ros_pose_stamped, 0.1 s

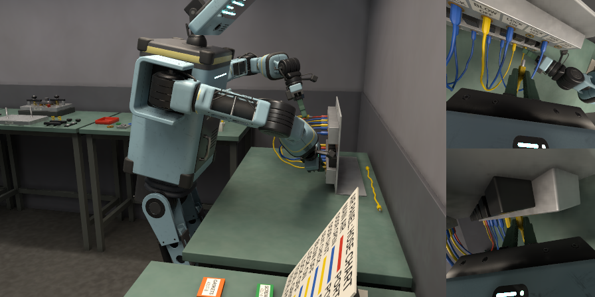R 470 217 75, 35 70 -62, 2 -67 -75, 13. L 390 297 268, 35 -26 -90, 0 -96 28, 13. Base. Camera 459 -1394 577, -23 94 -26, 97 23 -1
right_pose: {position: {x: 0.4697, y: 0.2165, z: 0.0748}, orientation: {x: -0.898, y: 0.065, z: -0.166, w: 0.403}}
right_gripper: {position: 0.0126}
left_pose: {position: {x: 0.3903, y: 0.2974, z: 0.2680}, orientation: {x: 0.974, y: 0.027, z: 0.174, w: 0.139}}
left_gripper: {position: 0.0126}
base: {forward: 0.0000, left: 0.0000, turn_left: 0.000}

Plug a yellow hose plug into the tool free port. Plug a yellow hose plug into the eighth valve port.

right_pose: {position: {x: 0.4871, y: 0.2079, z: 0.0739}, orientation: {x: -0.897, y: 0.079, z: -0.185, w: 0.393}}
right_gripper: {position: 0.0000}
left_pose: {position: {x: 0.3927, y: 0.2966, z: 0.2672}, orientation: {x: 0.975, y: 0.027, z: 0.173, w: 0.139}}
left_gripper: {position: 0.0000}
base: {forward: 0.0000, left: 0.0001, turn_left: 0.000}
